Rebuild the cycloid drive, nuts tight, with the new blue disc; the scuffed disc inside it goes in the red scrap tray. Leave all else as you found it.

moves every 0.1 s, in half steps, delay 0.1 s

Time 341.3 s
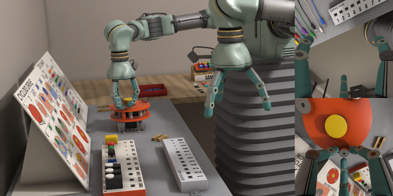C514 R477601639500600500560500420029t500477646i519511646m481511646e505543704 L549575522500600500480500598142t500582647i571459647m429459647e619529519

R503496504500344500500
R501496503498344499500
R504496502498344499500
R501496503500346500500
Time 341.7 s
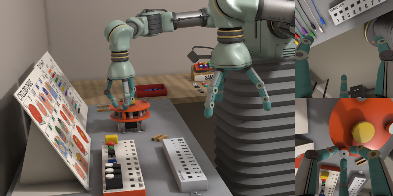C514 R477601639500600500600500493031t500476646i520512646m479512647e504538705 L549575522500600500480500598142t500582647i571459647m429459647e619529519

R501498503500346500500
R501498503500346500500
R503498504500346500500
R503496504500346500500
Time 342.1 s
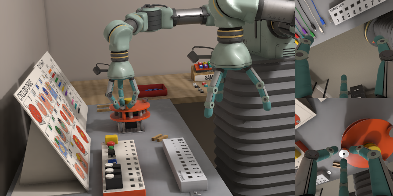C514 R477601639500600500571500570032t500476646i520512646m479512647e504534704 L549575522500600500480500598142t500582647i571459647m429459647e619529519

R504496502500344500500e502488492
R502496501500344500500
R502498501498344499500
R501498503498346499500
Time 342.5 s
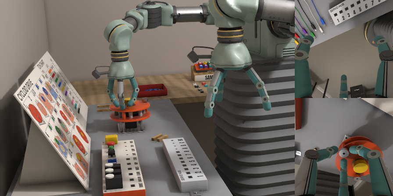C514 R478601639500600500493500600032t500476646i520512646m479512647e504531704 L549575522500600500480500598142t500582647i571459647m429459647e619529519

R503498504500346500500
R503496504500346500500
R503496504500344500500
R501498503500344500500
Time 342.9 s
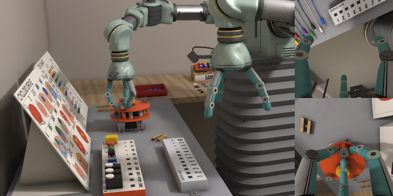C514 R478601639500600500420500561032t500476646i520512646m479512647e505528703 L549575522500600500480500598142t500582647i571459647m429459647e619529519

R501498503500352500500
R501498503500394500500
R501496503500440500500
R504498502
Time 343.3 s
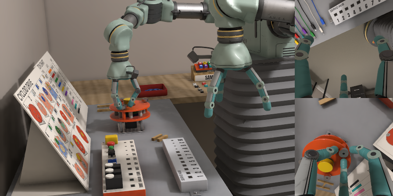C514 R477601639500600500401500486032t500476646i520512646m479512647e505526703 L549575522500600500480500598142t500582647i571459647m429459647e619529519

hold
hold
hold
Rt500504500i496498500m504498500
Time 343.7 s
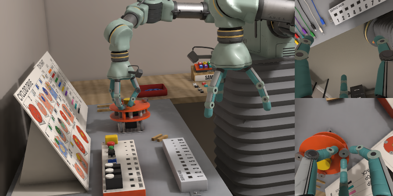C514 R477601639500600500403500475032t500476646i520512646m479512647e505525702 L549575522500600500480500598142t500582647i571459647m429459647e619529519

R501500503
R501502503m505498500
R501504503500502500500t500504500i496498500m505498500
R503504504500516500500t500499500i499499499m501499499
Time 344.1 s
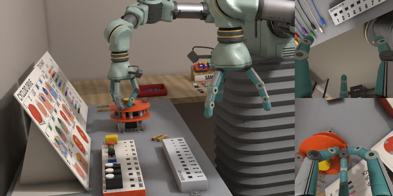C514 R477601639500600500403500475024t500480646i517510646m483510647e505526702 L549575522500600500480500598142t500582647i571459647m429459647e619529519

R503504504500538500500t500505498i492495496m508495496
R503502504500576500500t500509496i487493493m512492493
R503500504500610500500t500511495i486492492m514492492e498524499
R504500502500634500500t500511495i485492492m514490492
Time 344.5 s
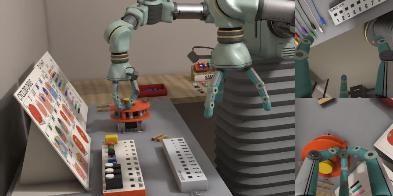C514 R477602639500600501400500500019t500482646i515508645m486509646e505526702 L549575522500600500480500598142t500582647i571459647m429459647e619529519

R504498502499644502500t500512494i483491490m516489490
R504498502499650502500t500513494i482490490m516488490
R504498502499650502500
R504498502500650500500m516487490
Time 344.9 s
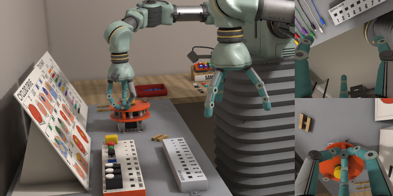C514 R477602639500600501430500571018t500482645i515508645m487510645e505530703 L549575522500600500480500598142t500582647i571459647m429459647e619529519

R502498501498650499500
R502498501498652499500
R502498501499652502500
R502498501500650500500
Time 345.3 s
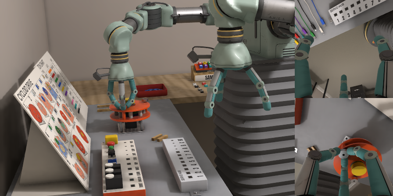C514 R477602639501600500505500600018t500482645i514508645m487510645e504532704 L549575522500600500480500598142t500582647i571459647m429459647e619529519

R502498501500650500500
R502498501500650500500
R502498501500650500500e500530496 Le494500499
R502498501499650502500
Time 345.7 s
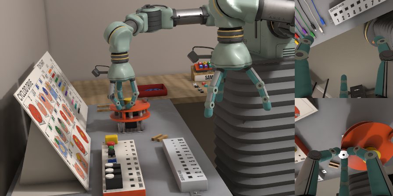C514 R478602639501600500577500563018t500482645i515508645m487509645e504535704 L549575522500600500480500598142t500582647i571459647m429459647e619529519

R500498500499650502500
R499498502500650500500
R499498502500652500500i482491490m515486490
R499498502500652500500
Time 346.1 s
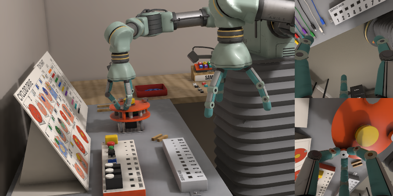C514 R478602639500600500599500486018t500482645i515508645m487509645e504539705 L549575522500600500480500598142t500582647i571459647m429459647e619530519

R499498502502652501500
R501498503500650500500
R501498503500650500500e505534491
R501498503500650500500
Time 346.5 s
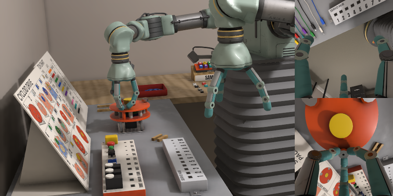C514 R478602639500600500556500417018t500482645i514508645m486509645e505543704 L549575522500600500480500598142t500582647i571459647m429459647e619530519

R501498503500650500500
R501498503500650500500
R500498504500644500500
R502498505500606500500
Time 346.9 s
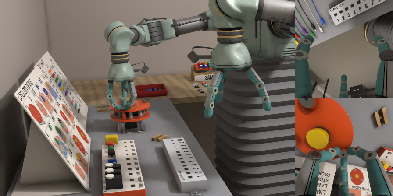C514 R478602639500600500477500403018t500482645i514508645m486509645e505548704 L549575522500600500480500598142t500582647i571459647m429459647e618530519

hold
R503498504
hold
hold
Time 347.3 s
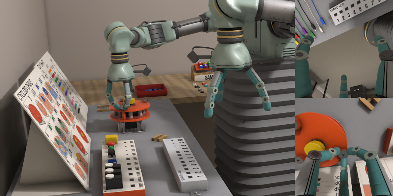C514 R477602639500600500444500417018t500482645i514508645m486509645e506551704 L549575522500600500480500598142t500582647i571459647m429459647e619530519

hold
R503494504500500500500t500507497i491495496m508493496
R503488504500492500500t500499500i499500500m501500500
R503488504500452500500t500498500i501501500m499501500
R503490504500406500500t500497500i502501500m498501500
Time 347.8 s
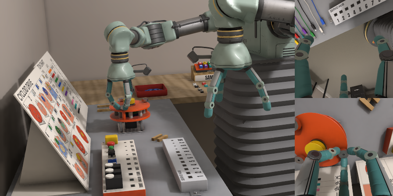C514 R477602639500600500446500416020t500481646i515509646m485510646e506551703 L549575522500600500480500598142t500582647i571459647m429459647e619530519

R503492504500370500500t500497500i502501499m498501499
R501494503500354500500e498476499
R501496503500348500500t500499500
R502498501500346500500t500501500
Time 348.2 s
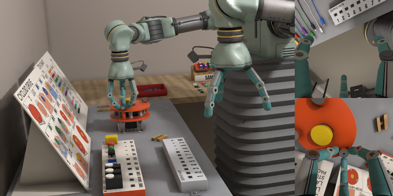C514 R478601639500600500511500401026t500478646i517510645m483511646e505546704 L549575522500600500480500598142t500582647i571459647m429459647e619530519

R504498502500344500500t500499500i502501500m498501500
R504498502500344500500i503501501m497501501
R503496504500344500500t500498501
R501496503500346500500m498501501
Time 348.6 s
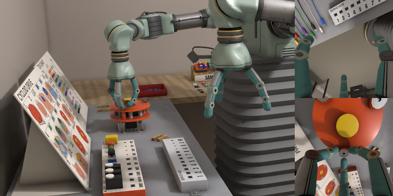C514 R478601639500600500582500443029t500477646i519511646m481511646e505542705 L549575522500600500480500598142t500582647i571459647m429459647e619530519

R501496503498346499500
R501496503498346499500
R503496504500346500500m499500500
R503496504500346500500i501501501
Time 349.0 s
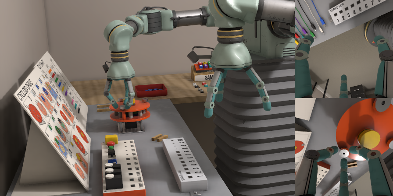C514 R477601639500600500597500525031t500476647i520512646m480512646e504537705 L549575522500600500480500598142t500582647i571459647m429459647e619530519

R504498502500344500500
R502498501500344500500e502488492
R501496503500344500500
R501496503500346500500
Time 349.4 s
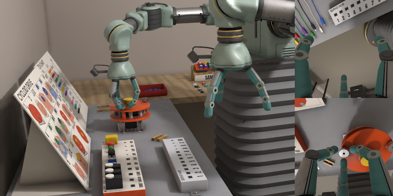C514 R478601639500600500545500589032t500476647i521512647m479512646e504533704 L549575522500600500480500598142t500582647i571459647m429459647e619529519

R503498504500346500500
R503498504500346500500
R501496503498344499500
R501496503498344499500
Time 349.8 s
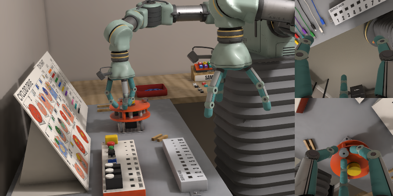C514 R477601639500600500462500592032t500476647i521512647m479512646e505530704 L549575522500600500480500598142t500582647i571459647m429459647e619529519

R501498503500346500500
R502496501500346500500
R504498502500346500500
R503496504500352500500
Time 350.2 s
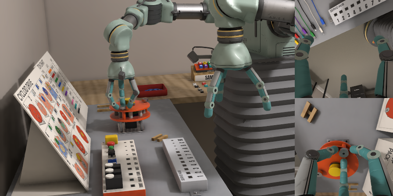C514 R477601639500600500405500532032t500476647i521512647m479512646e505527703 L549575522500600500480500598142t500582647i571459647m429459647e619529519

R503498504500392500500
R501498503500438500500
hold
hold
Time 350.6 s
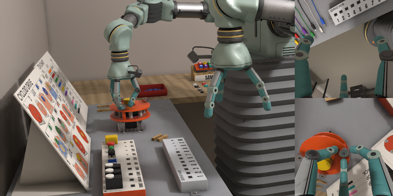C514 R477601639500600500403500476032t500476647i521512647m479512646e505525702 L549575522500600500480500598142t500582647i571459647m429459647e619529519

hold
R504496502
Rt500505500i495497500m504498500
R504498502
R503502504t500505500i495497500m504498500
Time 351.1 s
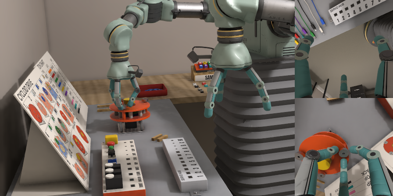C514 R477601639500600500403500474028t500478647i519511647m480511647e505525702 L549575522500600500480500598142t500582647i571459647m429459647e619529519

R503504504t500504500i496497499m504498500
R501504503500508500500t500505498i494496497m505497498
R501504503500526500500t500509495i488493493m511494494e501516498
R501504503500558500500t500512494i484491491m515491492
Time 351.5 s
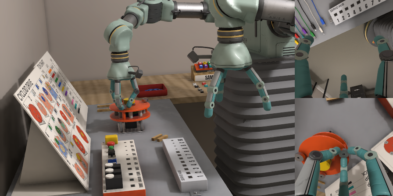C514 R478601639500600500403500476020t500482647i516509647m484509646e505525702 L549575522500600500480500598142t500582647i571459647m429459647e619529519

R503502504500594500500t500512494i484491491m514491492
R503500504500624500500t500513494i483490490m515490491
R503500504500642500500t500515493i481489489m516488490
R503500504500648500500
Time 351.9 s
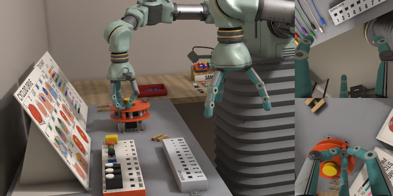C514 R477602639500600500404500526018t500483646i515508646m486509645e505527703 L549575522500600500480500598142t500582647i571459647m429459647e618530519

R503500504500652500500
R504500502499652502500
R504500502499652502500e498524499
R504500502500652500500 Le495492502
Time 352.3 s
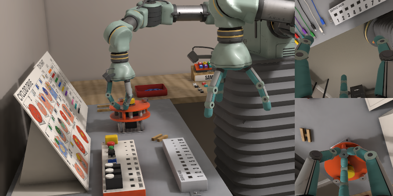C514 R477602639500600500454500589018t500483646i514509646m486509645e505529703 L549575522500600500480500598142t500582647i571459647m429459647e618530519

R504500502500652500500
R502500501500652500500
R502500501500652500500
R502500501500652500500e501530498 Le496498500
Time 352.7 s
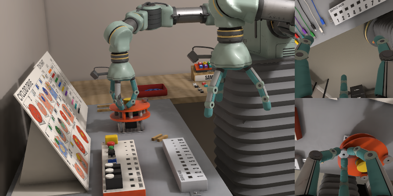C514 R477602639500600500535500594018t500483646i514509646m486509645e504532704 L549575522500600500480500598142t500582647i571459647m429459647e619529519

R502500501500652500500
R502500501500652500500m516487490
R502500501500652500500
R502500501500652500500
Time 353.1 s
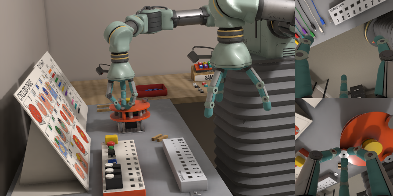C514 R478602639500600500593500537018t500483646i514509646m486509645e504536704 L549575522500600500480500598142t500582647i571459647m429459647e619529519

R502500501500652500500
R502500501500652500500
R501500503500652500500
R501500503499652502500m515486490e503536495
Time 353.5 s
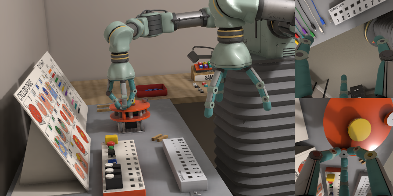C514 R478602639500600500590500456018t500483646i515509646m486509645e504540705 L549575522500600500480500598142t500582647i571459647m429459647e619529519

R501500503500652500500
R501500503500652500500
R501500503500652500500
R501500503500652500500
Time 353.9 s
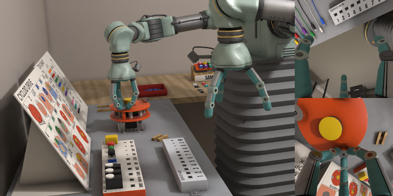C514 R478602639500600500528500404018t500483646i514509646m485509645e505545704 L549575522500600500480500598142t500582647i571459647m429459647e619529519

R501500503500652500500
R501500503500628500500
R501500503500584500500
hold
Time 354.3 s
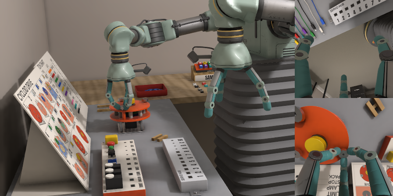C514 R478602639500600500453500412018t500483646i514509646m485508645e505549704 L549575522500600500480500598142t500582647i571459647m429459647e619529519

Rt500515492i483489490
hold
hold
R503496504t500512495i487491493m512490493
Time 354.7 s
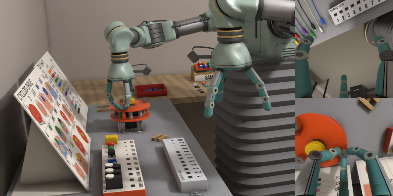C514 R478602639500600500444500417018t500483646i514508646m485508645e506550703 L549575522500600500480500598142t500582647i571459647m429459647e619529519

R503490504500492500500t500504498i495497498m504497498
R503490504500452500500t500499500i501500500m499500500
R501490503500406500500t500498500i502501500m498501500
R501492503499372502500t500497500i503501500m498501500e496476498
R501494503499354502500t500497500i503501500m498502500
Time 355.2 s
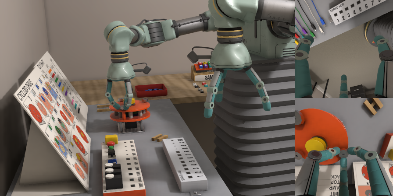C514 R478601639501600500462501408022t500481646i516510646m483509646e505549704 L549575522500600500480500598142t500582647i571459647m429459647e619529519

R503496504500348500500i502501500
R501496503500346500500t500498500i502502500m498502500
R501498503500346500500t500498500i502501500m498501500
R501498503500346500500i502501500
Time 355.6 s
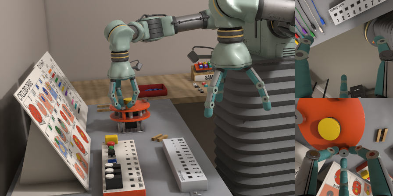C514 R478601639500600500541500409028t500478646i518511646m481511646e505544704 L549575522500600500480500598142t500582647i571459647m429459647e619529519

R504498502500346500500
R504496502500344500500
R504496502500344500500i501500500m499501500
R501496503500346500500e500482491
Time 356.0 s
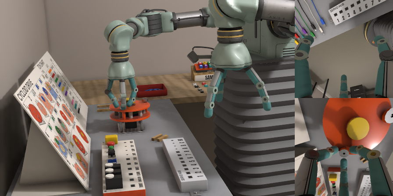C514 R478601639500600500596500471031t500476646i520512646m480511646e504539705 L549575522500600500480500598142t500582647i571459647m429459647e619529519

R501498503500346500500
R501496503500346500500
R503496504500346500500
R504496502500346500500
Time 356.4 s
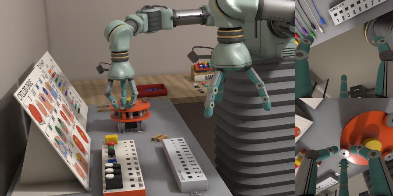C514 R477601639500600500585500553032t500476646i521512646m479512646e504535704 L549575522500600500480500598142t500582647i571459647m429459647e619529519

R504496502500344500500
R504498502500344500500
R503498504501344498500
R501498503501346498500
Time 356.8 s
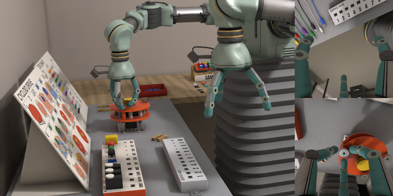C514 R478601639500600500515500599032t500476646i521512646m479512646e504531704 L549575522500600500480500598142t500582647i571459647m429459647e619529519

R501498503500346500500
R501496503498346499500
R501496503498346499500e501496494
R503496504500346500500
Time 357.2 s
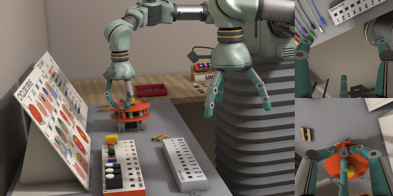C514 R477601639500600500435500576032t500476646i521512646m479512646e505528703 L549575522500600500480500598142t500582647i571459647m429459647e619529519

R501498503500344500500
R501498503500352500500
R501498503500392500500
hold
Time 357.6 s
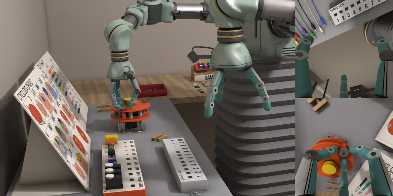C514 R477601639500600500400500502032t500476646i521512646m479512646e505527703 L549575522500600500480500598142t500582647i571459647m429459647e619529519

R503496504500474500500
hold
hold
R504498502
